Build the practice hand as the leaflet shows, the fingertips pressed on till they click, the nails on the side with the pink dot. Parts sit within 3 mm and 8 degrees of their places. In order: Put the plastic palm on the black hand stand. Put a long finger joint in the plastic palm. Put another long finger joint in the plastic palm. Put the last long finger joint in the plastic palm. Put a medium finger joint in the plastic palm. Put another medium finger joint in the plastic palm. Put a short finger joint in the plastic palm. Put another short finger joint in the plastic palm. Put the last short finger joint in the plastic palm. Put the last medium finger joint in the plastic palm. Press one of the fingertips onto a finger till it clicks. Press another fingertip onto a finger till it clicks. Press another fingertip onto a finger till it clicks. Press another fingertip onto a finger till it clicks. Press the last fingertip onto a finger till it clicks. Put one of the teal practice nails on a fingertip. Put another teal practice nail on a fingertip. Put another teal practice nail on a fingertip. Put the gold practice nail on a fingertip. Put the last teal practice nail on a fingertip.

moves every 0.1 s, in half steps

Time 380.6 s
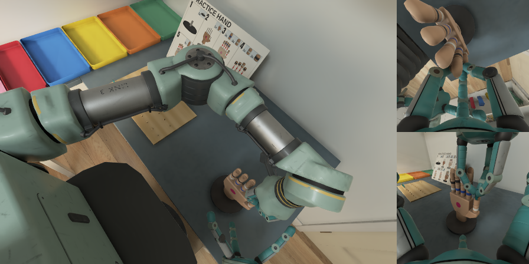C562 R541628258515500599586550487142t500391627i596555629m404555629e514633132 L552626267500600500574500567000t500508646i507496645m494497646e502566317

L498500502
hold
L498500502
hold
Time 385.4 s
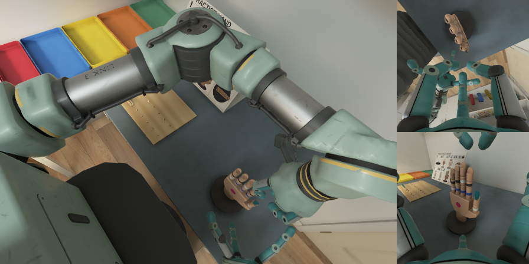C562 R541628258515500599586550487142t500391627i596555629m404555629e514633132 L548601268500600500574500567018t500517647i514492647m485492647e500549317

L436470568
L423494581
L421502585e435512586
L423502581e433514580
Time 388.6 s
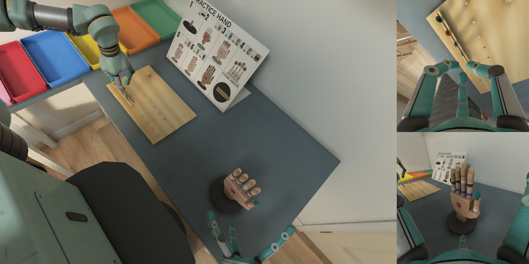C562 R541628258515500599586550487142t500391627i596555629m404555629e515633132 L438644374501600499575500566018t500517647i514492647m485492647e373570352

L494548508
L496540502
L498532500
L498522498
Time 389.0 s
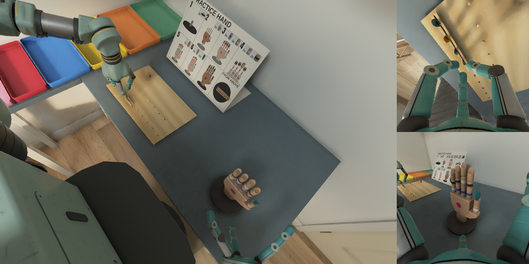C562 R541628258515500599586550487142t500391627i596555629m404555629e515633132 L438652375501600500575500566018t500517647i514492647m485492647e374571352

L500512498
L500504498
L500500498
hold
hold
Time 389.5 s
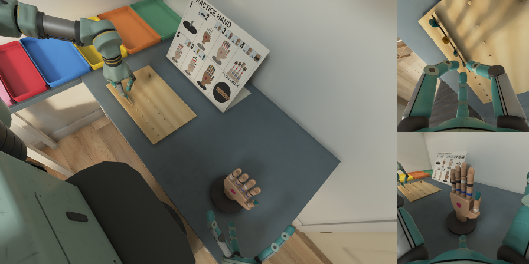C562 R541628258515500599586550487142t500391627i596555629m404555629e515633132 L438654375501600500575500566018t500517647i514492647m485492647e375572352

hold
hold
L500496496
hold
L502496496
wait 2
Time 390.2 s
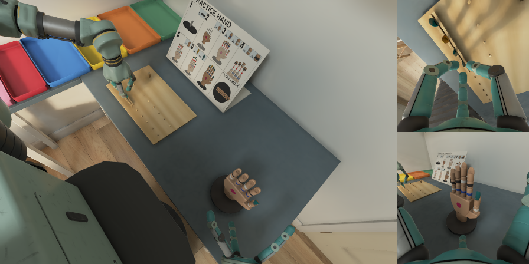C562 R541628258515500599586550487142t500391627i596555629m404555629e515633132 L438654375501600500575500566018t500517647i514492647m485492647e375572352

hold
L498498496t500503500i503498500m498498500
L496502496
L494504496m498499500
L494506496500500502500
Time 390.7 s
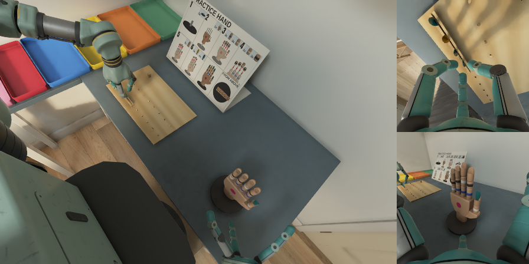C562 R541628258515500599586550487142t500391627i596555629m404555629e515633132 L438654374501600500575500566023t500520647i517490647m484490647e375572352

L496508496m499500500
L498512496
L498512496
L498508496
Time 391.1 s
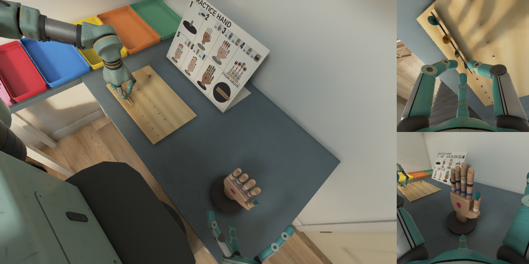C562 R541628258515500599586550487142t500391627i596555629m404555629e515633132 L437657374500600500575501566024t500520647i517490647m483490647e375573353

L498504498502500500500
L500502498
L500500498
hold
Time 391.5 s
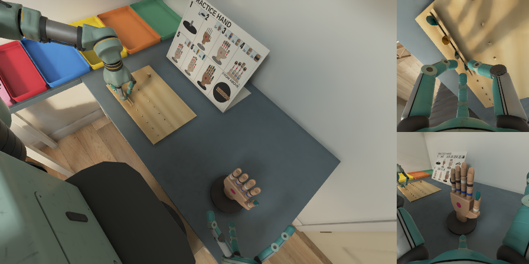C562 R541628258515500599586550487142t500391627i596555629m404555629e515633132 L437658374500600500575500566024t500520647i517490647m483490647e375573353

hold
Lt500496500i496502500m504502500
L500498498t500495500
Lt500495500i496502500m504503500
Lt500495500i495503500m505503500
